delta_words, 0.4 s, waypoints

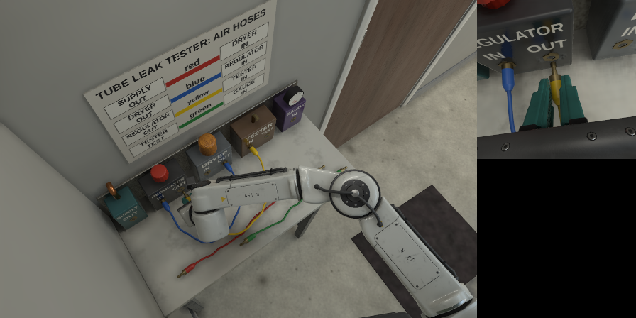R -153 980 351, -37 77 53, 82 0 58, 15. Camera 1041, -1 90 45, 100 1 0

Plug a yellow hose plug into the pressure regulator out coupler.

R left 6 up 1 away 4 close 14
